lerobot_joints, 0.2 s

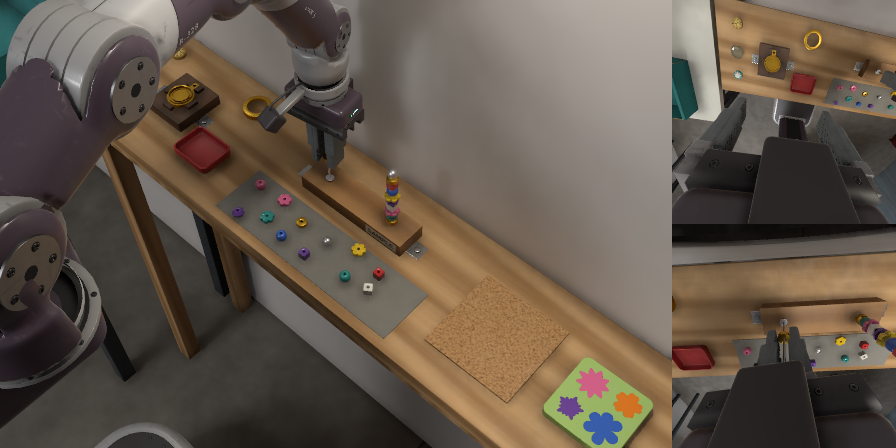R joints -14 71 8 68 0 33 6, 536 -71 81, 0 0 -100, 13 -99 0, 16. L joints 0 37 10 96 0 37 0, 490 188 258, 0 0 -100, 0 -100 0, 94. Torso joints 905. Base. Camera -2 -655 976, 41 44 -80, 69 -72 -5
{"right_j1.pos": -13.9, "right_j2.pos": 71.3, "right_j3.pos": 7.6, "right_j4.pos": 68.5, "right_j5.pos": 0.0, "right_j6.pos": 32.6, "right_j7.pos": 6.5, "right_grip.pos": 17, "left_j1.pos": -0.2, "left_j2.pos": 37.2, "left_j3.pos": 9.9, "left_j4.pos": 95.6, "left_j5.pos": -0.1, "left_j6.pos": 37.2, "left_j7.pos": 0.3, "left_grip.pos": 100, "t1.pos": 905.0, "forward.pos": 0.0, "left.pos": 0.0, "turn_left.pos": 0.0}

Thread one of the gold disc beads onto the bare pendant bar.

{"right_j1.pos": -14.2, "right_j2.pos": 74.4, "right_j3.pos": 7.7, "right_j4.pos": 66.1, "right_j5.pos": -0.8, "right_j6.pos": 31.7, "right_j7.pos": 7.5, "right_grip.pos": 33, "left_j1.pos": -0.2, "left_j2.pos": 37.2, "left_j3.pos": 9.9, "left_j4.pos": 95.6, "left_j5.pos": -0.1, "left_j6.pos": 37.2, "left_j7.pos": 0.3, "left_grip.pos": 100, "t1.pos": 905.0, "forward.pos": -0.1, "left.pos": -0.1, "turn_left.pos": 0.0}
